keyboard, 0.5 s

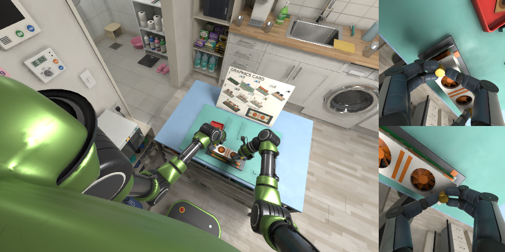R 298 873 319, 0 100 1, 98 0 20, 10, tips 0 -13 130, 12 13 131, -12 14 131. L 156 874 399, 0 100 0, 90 0 44, 10, tips 0 14 130, 12 -14 131, -12 -12 131. Base. Camera 948, 0 85 53, 100 0 0

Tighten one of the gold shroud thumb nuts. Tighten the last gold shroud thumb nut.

R> d1 w3 e61 x10 thumb 0 3 -4 index 0 -7 -2 middle 0 -7 -2 L> a1 s3 e61 x10 thumb 0 -10 -5 index 0 7 -2 middle 0 0 -3
